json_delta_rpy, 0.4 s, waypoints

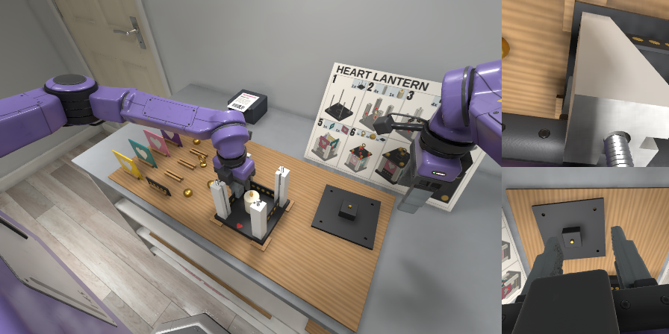R 566 -346 192, 0 0 -100, -98 -19 0, 55. L 481 12 54, 0 -1 -100, 0 -100 1, 3. Base. Camera 173 -265 580, 55 41 -73, 55 -83 -5

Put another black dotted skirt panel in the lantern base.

{"right": {"position": {"x": 0.1, "y": 0.1, "z": -0.1}}, "left": {"position": {"x": 0.1, "y": -0.1, "z": -1.1}, "grip": 0.21}, "base": {"forward": 0.1, "left": 0.0, "turn_left": 0.0}}
